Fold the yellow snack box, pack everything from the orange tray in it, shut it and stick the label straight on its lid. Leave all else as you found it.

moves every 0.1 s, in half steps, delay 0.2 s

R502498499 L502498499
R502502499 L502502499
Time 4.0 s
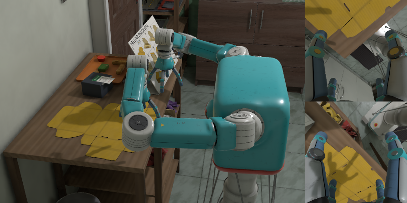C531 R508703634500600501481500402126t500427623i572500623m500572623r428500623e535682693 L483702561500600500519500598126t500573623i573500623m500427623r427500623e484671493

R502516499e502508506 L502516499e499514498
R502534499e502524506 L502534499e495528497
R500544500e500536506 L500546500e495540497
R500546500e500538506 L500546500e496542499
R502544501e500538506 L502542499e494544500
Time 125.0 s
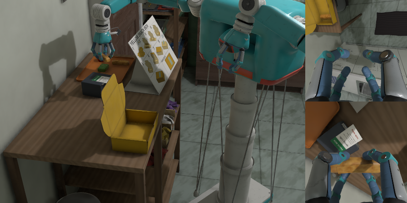C531 R443686668497600496490495401037t500475622i525500622m500525622r475500622e481628733 L557645546467594489581534547038t500526623i526500623m500475623r474500623e628621511

R579484421497474500500
R579496421497472500500
R577510422497474500500
R574522422499474502500
R571534423499474502500
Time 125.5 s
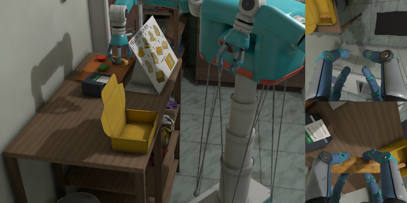C531 R462684649497600493513494401037t500475622i525500622m500525622r475500622e476631722 L557645546467594489581534547038t500526623i526500623m500475623r474500623e628621511

R570540424497476500500
R570544424497476500500
R564544423499476502500
R551546416499476502500
R533546411499478502500
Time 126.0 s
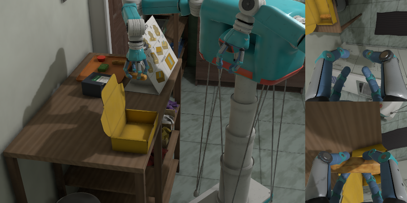C531 R481695628497600491535493407037t500475622i525500622m500525622r475500622e472643701 L557645546467594489581534547038t500526623i526500623m500475623r474500623e628621511

R506544407499484502500e512528406
R487542403499488502500e517520409
R472540405499490502500
R464538404497492500500
R462536405496492502500
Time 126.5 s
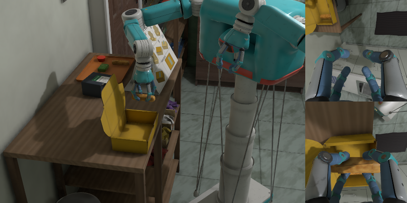C531 R483709599498600491551493414037t500475622i525500622m500525622r475500622e476651676 L557645546467594489581534547038t500526623i526500623m500475623r474500623e628620511

R463532413498492503500
R476518447
R491504481
R497496500
Ri479501490m501480491r518501492
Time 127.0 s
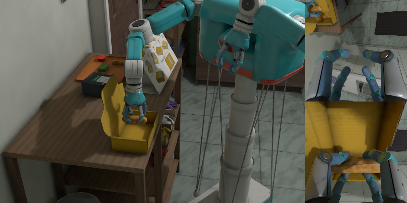C531 R476717582498599490555493417037t500475622i525500622m500525622r475500622e484654658 L557645546467594489581534547038t500526623i526500623m500475623r474500623e628620511

Ri479501490m501480491r518501492
Ri479501490m501480491r518501492
R502514501i480501491m501480491r518501492
R502548501i480501491m501480491r518501492
R503568500500498500500i480501491m501480491r518501492
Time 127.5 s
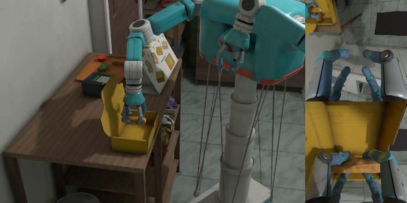C531 R476717582498599489555492417037t500475622i525500622m500525622r475500622e484655658 L557645546467594489581534547038t500526623i526500623m500475623r474500623e628621511

R500566500i480501491m501480492r518501493
R500552500i480501491m501480492r518501493
R502536501i480501490m501480491r518502492
R502518501i480502491m502480491r518502492
Ri480502491m502481491r518502492
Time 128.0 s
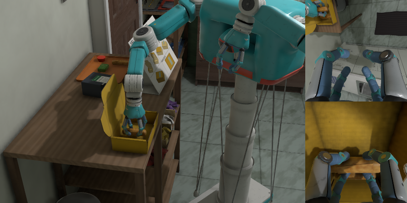C531 R476735582498599490555492417037t500475622i525500622m500525622r475500622e489663656 L557645546467594489581534547038t500526623i526500623m500475623r474500623e628621511

Ri480502491m502481491r518502492
R500496503i480502491m502481491r518502492
Ri480502491m502481491r518502492
Ri480502491m502480491r518502492
Rt500510496i485501494m501485494r514501495
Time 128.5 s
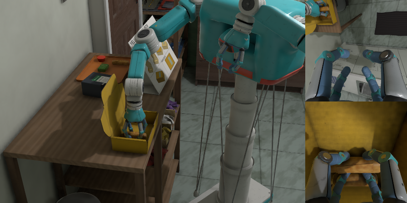C531 R476736582498599490555492417037t500475622i525500622m500525622r475500622e490663656 L557645546467594489581534547038t500526623i526500623m500475623r474500623e628621511

R502494501t500503499i495500499m500495499r505500499
R502492501t500499500i501500500m500501500r499500500
R502488501t500498500i502500500m500502500r498500500
R502478501t500497500i503500500m500503500r497500500
R500444500t500497500i503500500m500503500r497500500
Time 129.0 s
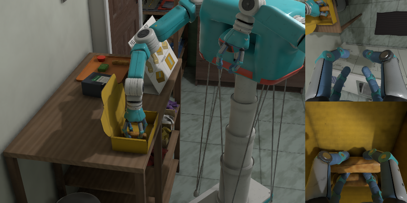C531 R476735582498599490555492417040t500473622i527500623m500527623r473500622e489663656 L557645546467594489581534547038t500526623i526500623m500475623r474500623e628621511

R502410504t500497500r497500500e470452515
R513404526t500499500
R524418553t500499500i502500500m500502500r498500500
R531438575t500498500i503500500m500502500r498500500
R536452588503500500500t500498501m500502501
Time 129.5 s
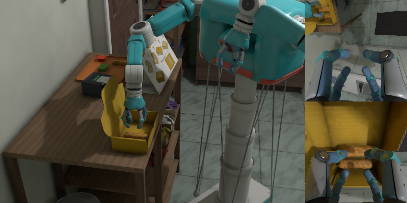C531 R478716587497599489555492417047t500469622i530500623m500530623r469500622e481653664 L557645546467594489581534547038t500526623i526500623m500475623r474500623e628620511

R538456595m500502501r498500501
R534456595
R521454595t500499500i501500501m500501500
R502450594502500497500
R479448590504500498500
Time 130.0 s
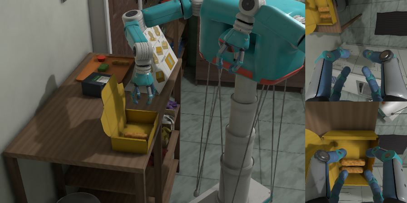C531 R486705609497599490556494417052t500467623i533500623m500533623r467500623e473648688 L557645546467594489581534547038t500526623i526500623m500475623r474500623e628621511

R460450585
R448450578503500500500
R440450575504498501500
R434452573
R434456573502500501500e515456566
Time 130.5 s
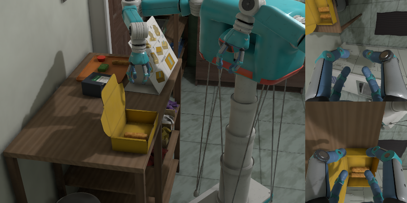C531 R475691634497600493556496417053t500467623i533500624m500533623r467500623e473637710 L557645546467594489581534547038t500526623i526500623m500475623r474500623e628621511

R432464577503500502500
R431474578
R428488579504500501500
R426500578
R426510575503500502500
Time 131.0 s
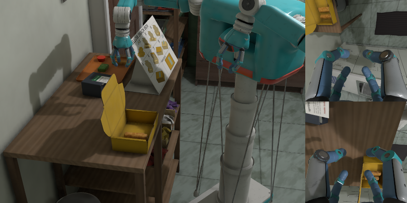C531 R458683653496600495556498417053t500467623i533500624m500533623r467500623e478628727 L557645546467594489581534547038t500526623i526500623m500475623r474500623e628620511

R427518576503498502500
R431522578503498502500
R436522582503500502500
R447524587503500502500
R459526593503500502500
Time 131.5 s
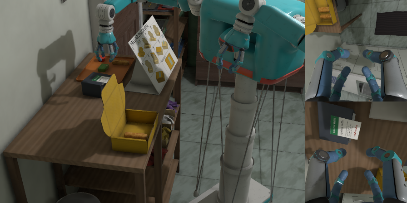C531 R438688674496600498557501418053t500467623i533500624m500533623r467500623e482627735 L557645546467594489581534547038t500526623i526500623m500475623r474500623e628620511

R477530599503500502500
R496530600
R512528601502498501500
R524528602502498501500
R529528601503500502500
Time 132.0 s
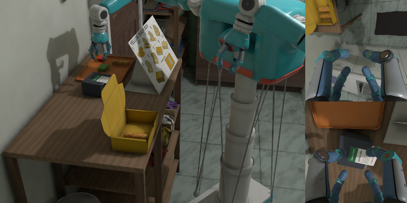C531 R431697700495600500557503418053t500467623i533500624m500533623r467500623e489624745 L557645546467594489581534547038t500526623i526500623m500475623r474500623e628620511

R531530599
R532528598
R531528599503500500500
R528528600
R529530601502500501500
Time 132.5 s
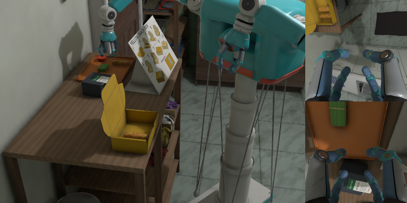C531 R439705726494600502558505419053t500467623i533500624m500533623r467500623e499614753 L557645546467594489581534547038t500526623i526500623m500475623r474500623e628620511

R531528599503498502500
R531528599
R531528599502500501500
R528526595503500500500
R518514559
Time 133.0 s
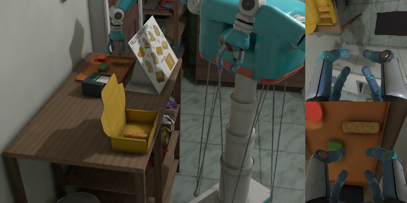C531 R447715756493600504559507419053t500467623i533500624m500533623r467500623e503611755 L557645546467594489581534547038t500526623i526500623m500475623r474500623e628620511

R506504519502500501500
hold
hold
hold
hold
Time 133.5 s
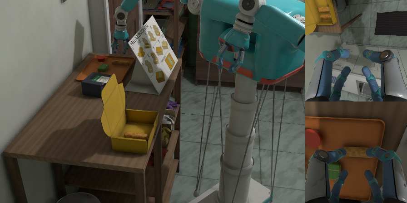C531 R449718763493600505558508419053t500467623i533500624m500533623r467500623e503612755 L557645546467594489581534547038t500526623i526500623m500475623r474500623e628620511

R499520494t500494500i506500500m500506500r494500500
R498546489
R498556489
R497554493m500503500
R499550494
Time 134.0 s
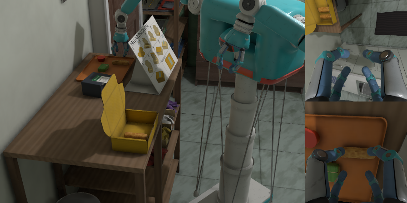C531 R449724762493600505558508419063t500462623i538500624m500538623r462500623e500618755 L557645546467594489581534547038t500526623i526500623m500475623r474500623e628620511

R501544498
R502526501
R502508501
hold
hold
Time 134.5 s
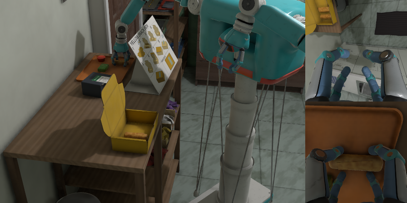C531 R449736761493600505558508419065t500461623i539500623m500540623r461500623e498626755 L557645547467594489581534547038t500526623i526500623m500475623r474500623e628620511

Rt500504500i495500500m500496500r504500500
Rt500512500i487500500m500488500r512500500
R500498500t500512500m500488500r512500500
Rt500502499i496500499m500496499r504500499
Rt500508497i488500496m500488496r512500496
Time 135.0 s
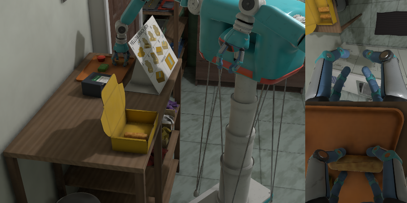C531 R449736761493600505558508419045t500471623i529500624m500530623r471500623e498626755 L557645546467594489581534547038t500526623i526500623m500475623r474500623e628620511

Rt500502500i496500499m500497499r503500499
Rt500508498i488500496m500489497r511500497
Rt500513495i481500492m500482493r518500493
Rt500516494i477500490m500478491r522500491
Rt500514494
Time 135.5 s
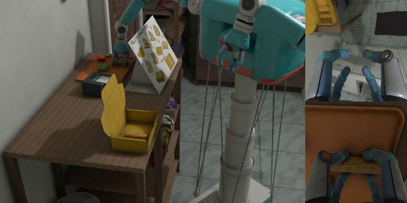C531 R449736761493600505558508419039t500474622i525500622m500526622r474500622e498627755 L557645546467594489581534547038t500526623i526500623m500475623r474500623e628620511

R502494501i479500491
hold
R500492500
R500490500
R500480500
R500446497
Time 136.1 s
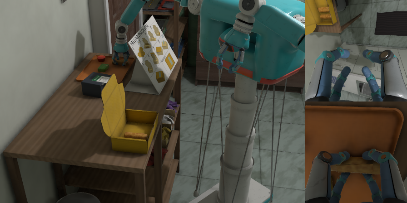C531 R449735761493600505558508419038t500475622i525500622m500526622r475500622e498626755 L557645546467594489581534547038t500526623i526500623m500475623r474500623e628620511

R497412490
R490410462498502499500
R482428431
R473446413497500500500
R472458405497500500500
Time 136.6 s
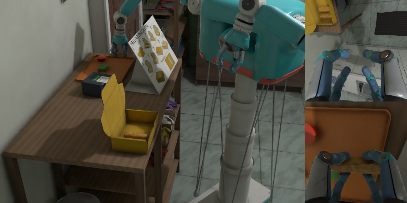C531 R447719755493600505558508419038t500475622i525500622m500526622r475500622e501613754 L557645546467594489581534547038t500526623i526500623m500475623r474500623e628620511

R472460400
R473460403497500500500
R473462403
R471462402497502500500
R472462400
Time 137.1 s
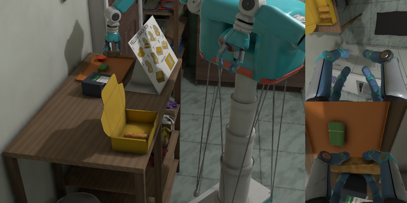C531 R440708730492600503558507419037t500475622i525500622m500526622r475500622e498615752 L557645546467594489581534547038t500526623i526500623m500475623r474500623e628620511

R472462400497500500500
R474462401
R477462401497500500500
R488462402e464526458
R501460401497502500500e468516458
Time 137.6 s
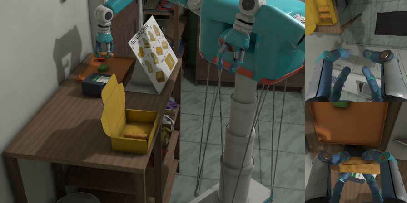C531 R431697700492600501557506418037t500475622i525500622m500525622r475500622e489626745 L557645546467594489581534547038t500526623i526500623m500475623r474500623e628620511

R520460402e475508463
R538464404497500500500
R555468414496500499500
R566468419
R573472424497502500500
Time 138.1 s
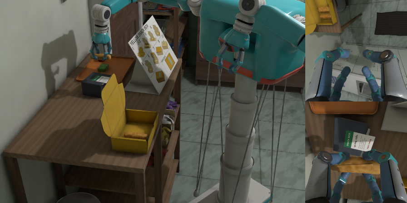C531 R438688674492600499556504417037t500475622i525500622m500525622r475500622e482628735 L557645546467594489581534547038t500526623i526500623m500475623r474500623e628620511

R575474423497500500500
R577480425496500499500
R577490425
R574502425497502500500
R574514422
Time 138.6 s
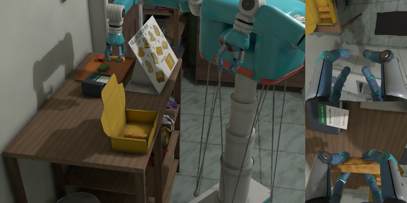C531 R456683655491600497556502417037t500475622i525500622m500525622r475500622e477631726 L557645546467594489581534547038t500526623i526500623m500475623r474500623e628620511

R570528424497500498500
R569536426496500499500
R568540428e489536429
R565540428497500500500i480501491r520501491
R558542424
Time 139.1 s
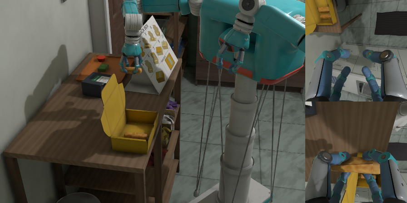C531 R475691634491599494555500416037t500475622i525500622m500525622r475500622e473641707 L557645546467594489581534547038t500526623i526500623m500475623r474500623e628620511

R549544420497500500500
R529542413
R506540407
R487536403497500500500i480501491r520501491
R473534406i480501491r520501491
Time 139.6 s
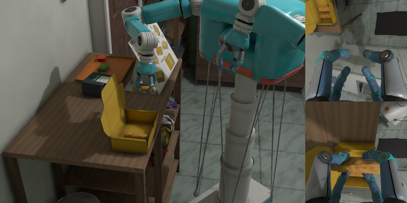C531 R486703612491599493555499416037t500475622i525500622m500525622r475500622e475651683 L557645546467594489581534547038t500526623i526500623m500475623r474500623e628620511

R466532405i480501491r520501491
R465530407499500502500i480501491r520501491
R463528406498500503500i480501491r520501491
R466526413i480501491r520501491
R478514448i480501491r520501491
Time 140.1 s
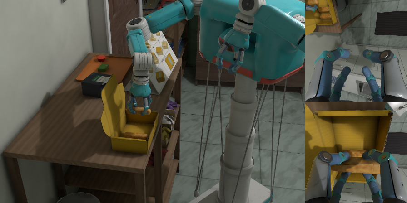C531 R478713586491599492554498416037t500475622i525500622m500525622r475500622e484655659 L557645546467594489581534547038t500526623i526500623m500475623r474500623e628620511

R491502484i480501491r520501491
R497496500i480502491r520502491
Ri480502491r520502491
R502502501i480502491r520502491
R501524498i480502491r520502491
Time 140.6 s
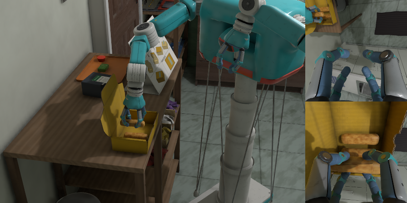C531 R475717576490599491554498416037t500475622i525500622m500525622r475500622e489655652 L557644547467594489581534547038t500526623i526500623m500475623r474500623e628620511

R502546497i480502491r520502491
R504552498i480502491r520502491
R503544500499500502500i480502491r520502491
R502532501i480502491r520502491
R500520503i480502491r520502491
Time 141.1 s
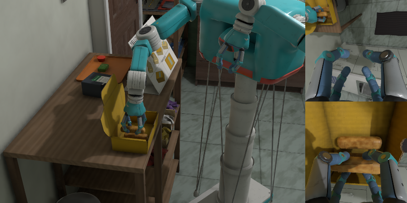C531 R475728575490599491554498416037t500475622i525500622m500525622r475500622e493660649 L557645546467594489581534547038t500526623i526500623m500475623r474500623e628620511

R502508501i480502491r520502491
Ri480502492r520502491
R499502502i481502492r520502491
Ri481502492r520502491
Ri481502492r520502491
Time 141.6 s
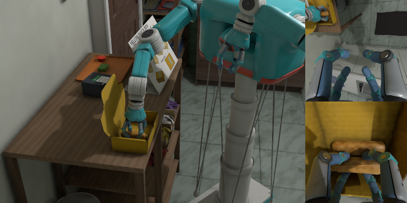C531 R475731575490599491554498416037t500475622i524500622m500525622r475500622e494661649 L557645546467594489581534547038t500526623i526500623m500475623r474500623e628620511

Rt500510496i485501495m500485494r515501494
R500500503t500504499i495501499m500495499r505501499
R500498503t500499500i501500500m500501500r499500500
R500494503t500498500i502500500m500502500r498500500
R500484503t500497500i503500500m500503500r497500500
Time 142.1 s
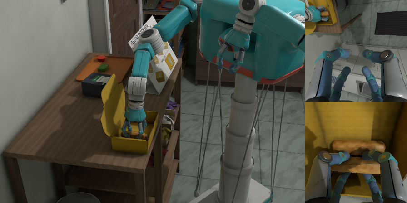C531 R475731575490599491554498416039t500474622i525500622m500526622r474500623e494661649 L557645546467594489581534547038t500526623i526500623m500475623r474500623e628620511

R502446504t500497500i503500500m500503500r497500500
R506410512t500497500e461458524
R518416544e445462554
R529442577503502500500i502500500m500501500r498500500
R536456596503502500500t500499500i503500501m500502500r497500500
